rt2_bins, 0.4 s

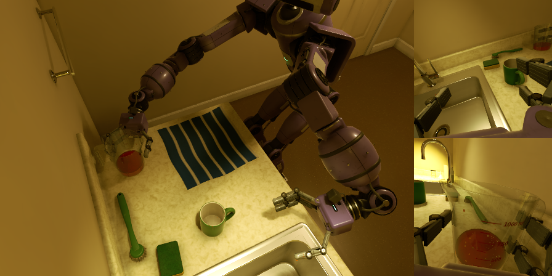R 861 186 78, 45 89 -8, 89 -46 -6, 117. L 554 664 173, 93 -20 -31, -21 -98 0, 128. Camera 857 833 932, -26 -56 -79, -91 42 0

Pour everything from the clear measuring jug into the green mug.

0 128 128 128 128 128 129 41 128 128 128 128 128 128 0
